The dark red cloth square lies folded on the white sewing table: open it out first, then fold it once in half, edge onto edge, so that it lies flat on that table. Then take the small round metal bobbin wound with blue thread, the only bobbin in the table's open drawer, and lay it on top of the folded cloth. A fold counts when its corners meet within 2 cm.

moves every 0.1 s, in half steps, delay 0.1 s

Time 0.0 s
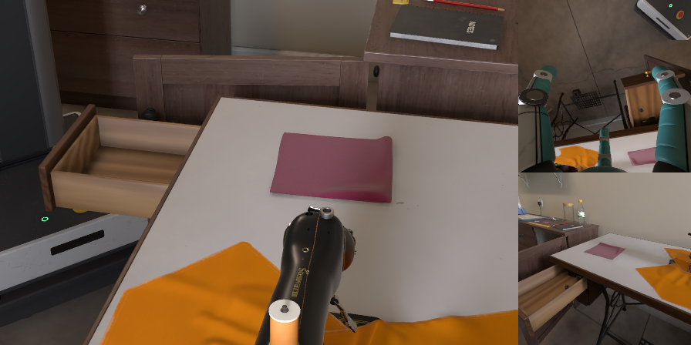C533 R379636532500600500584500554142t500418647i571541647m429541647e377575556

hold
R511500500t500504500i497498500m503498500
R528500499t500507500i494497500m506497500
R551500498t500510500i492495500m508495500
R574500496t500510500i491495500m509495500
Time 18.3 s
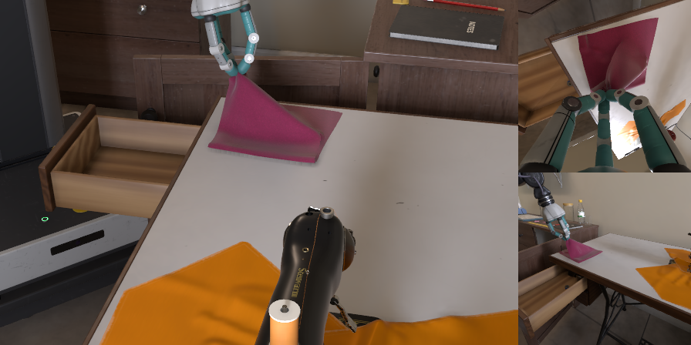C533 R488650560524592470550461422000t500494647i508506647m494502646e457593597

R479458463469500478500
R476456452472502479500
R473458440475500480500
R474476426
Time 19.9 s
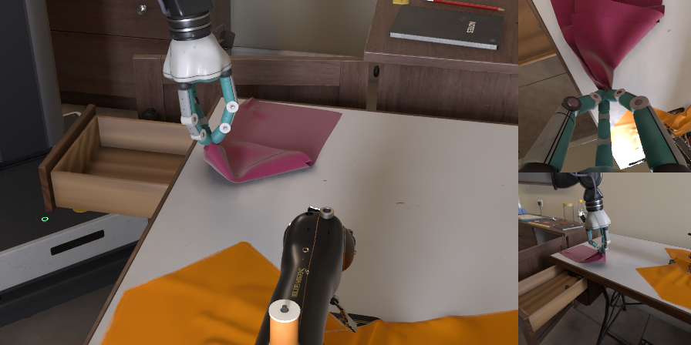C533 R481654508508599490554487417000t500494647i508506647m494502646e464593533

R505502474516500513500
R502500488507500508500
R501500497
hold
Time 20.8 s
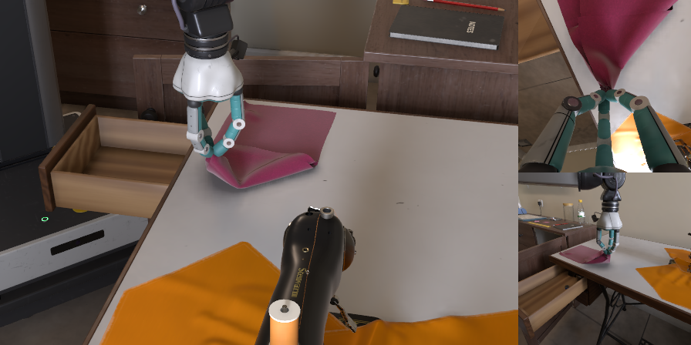C533 R481656504500600500555500416000t500494647i508506647m494503646e469596526

R500552500e499544498
R500552500e499546498
R500548500e499544498
R500534500e499536498
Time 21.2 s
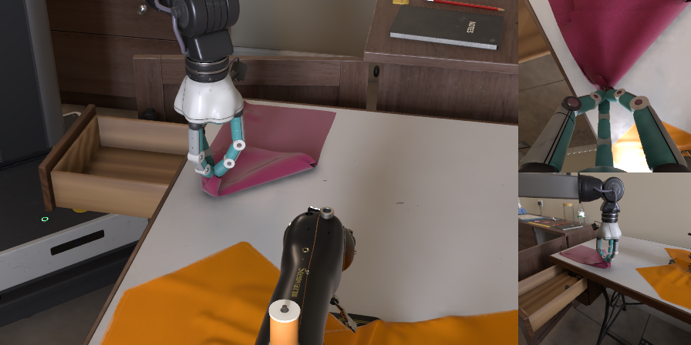C533 R481666504500600500555500416000t500494647i508506647m494503646e469606526

R500516500e499516498
hold
hold
R499498487
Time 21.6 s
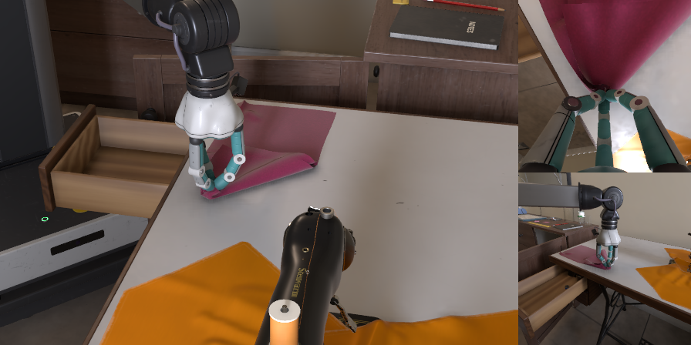C533 R481669504500600500555500416000t500494647i508506647m494503646e469608526

R496500476
R493500466
R492500464
R493500466
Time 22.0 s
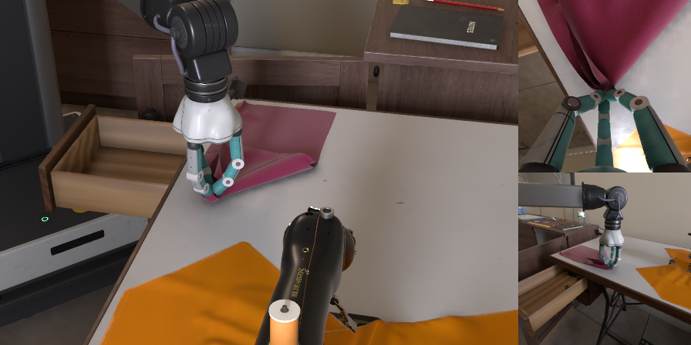C533 R480669499500600500555500416000t500494647i508506647m494503646e468608519

R496500474
R498500486
hold
hold
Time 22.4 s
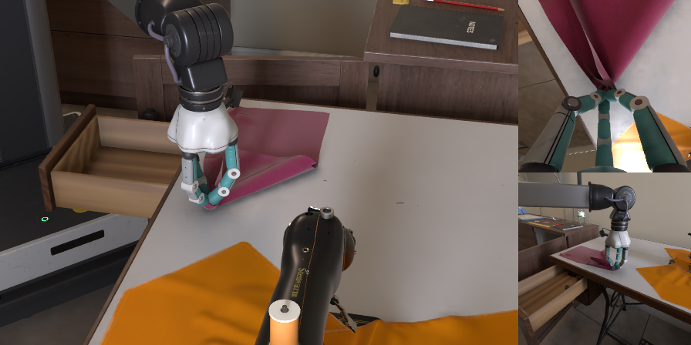C533 R480669494500600500555500416000t500494647i508506647m494503646e468608516

hold
Rt500509495i489492493m510495494
Rt500498497i498497496m501501497
Rt500486499i509504499m490507500
Rt500486499i513506500m486510501
Rt500485501i513507501m486509502
Rt500493501i507504501m492505501
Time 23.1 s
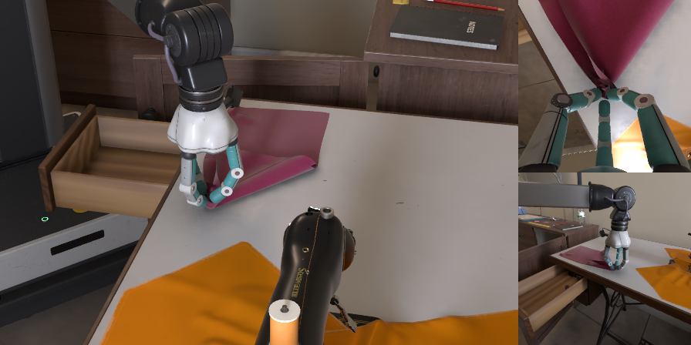C533 R480669494500600500555500416021t500481646i516509646m484509646e468608516

hold
hold
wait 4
R500496500
R500482500e498482501
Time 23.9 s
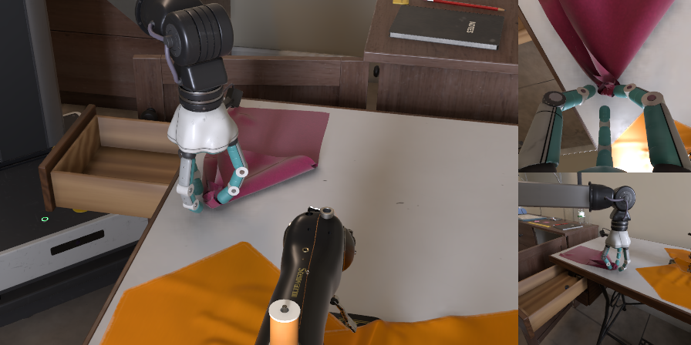C533 R480669494500600500555500416032t500476647i521512647m479512646e468607516

R500466500e498466501
R500452500e498458501
R500450500e498456501
R500456500e498456501
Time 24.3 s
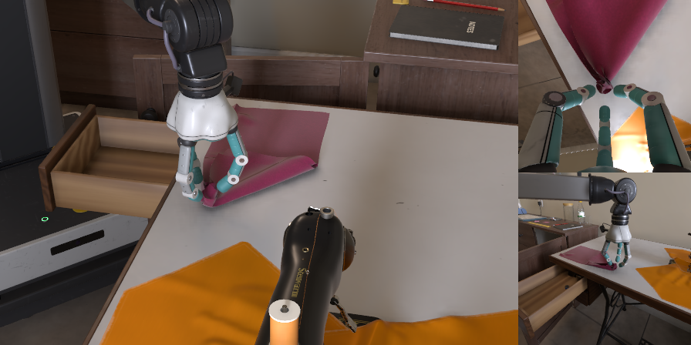C533 R480663494500600500555500416032t500476647i521512647m479512646e468601516

R500470500e498470501
hold
hold
hold
